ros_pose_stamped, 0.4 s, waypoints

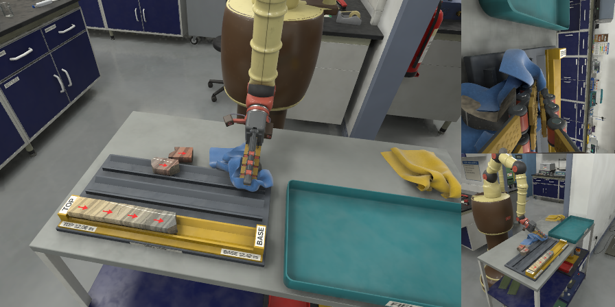R 612 -11 51, 90 -2 -43, 43 -1 90, 2. Base. Camera 1110 5 583, -74 -9 -67, -15 99 3
pose: {position: {x: 0.6118, y: -0.0111, z: 0.0506}, orientation: {x: 0.605, y: 0.590, z: 0.376, w: 0.380}}
gripper: {position: 0.0023}
base: {forward: 0.0000, left: 0.0000, turn_left: 0.000}

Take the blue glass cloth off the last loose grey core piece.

pose: {position: {x: 0.6217, y: -0.0096, z: 0.0466}, orientation: {x: 0.602, y: 0.586, z: 0.379, w: 0.389}}
gripper: {position: 0.0000}
base: {forward: -0.0004, left: -0.0002, turn_left: 0.000}
